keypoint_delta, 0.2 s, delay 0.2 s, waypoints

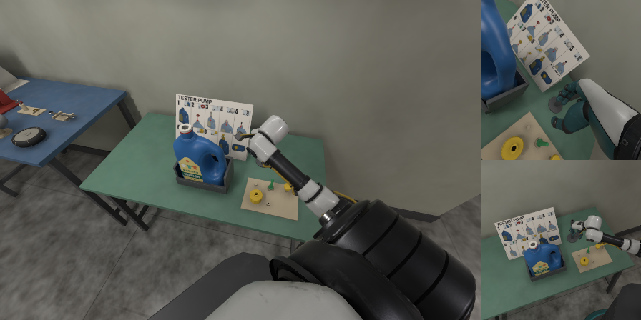R 69 569 537, 0 100 0, -17 0 98, 34, tips 15 22 125, 23 71 126, 6 71 125, -10 40 66, -21 39 60. Base. Head -36 49. Camera 804, 0 76 65, 100 0 0

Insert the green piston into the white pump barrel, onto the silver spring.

R573548465496500495505500505t500500500i500500500m500500500r500500500l500500500 B500501501
